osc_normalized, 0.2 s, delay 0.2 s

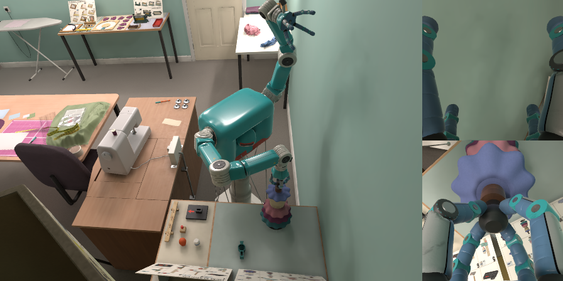R 440 -119 1129, 0 0 -100, 81 -59 0, 22, tips 0 -17 122, 19 0 122, 0 18 122, -17 0 122. L 309 108 1799, 98 -14 -13, -6 -89 46, 126, tips 0 73 123, 73 0 123, 0 -73 123, -73 0 123. Base. Camera 980 -838 2326, -60 39 -70, 63 77 -11

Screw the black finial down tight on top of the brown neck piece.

[0.000, 0.000, 0.000, 0.001, -0.003, -0.610, 0.87, 0.000, 0.000, 0.000, 0.000, 0.000, 0.000, 0.000, 0.000, 0.000, 0.000, 0.000, 0.000, 0.000, 0.000, 0.000, 0.000, 0.000, 0.000, -1.00, 0.000, 0.000, 0.000, 0.000, 0.000, 0.000, 0.000, 0.000, 0.000, 0.000, 0.000, 0.000, 0.000, 0.000, 0.000]
